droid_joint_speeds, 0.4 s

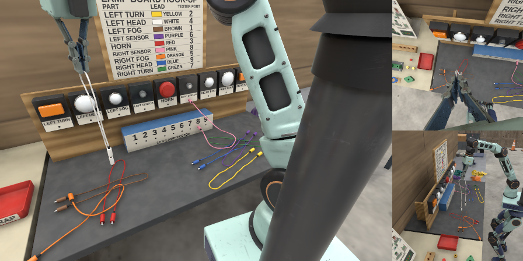R joints -20 26 41 54 -22 91 21, 453 381 439, 22 14 -97, 53 -85 0, 3. Torso joints 359. Base. Camera -158 268 558, 81 -28 -52, -33 -94 -1

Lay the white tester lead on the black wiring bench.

[0.09, -0.12, 0.02, 0.16, 0.08, -0.05, -0.01, 1.00, 0.000, 0.000, 0.000, 0.000]
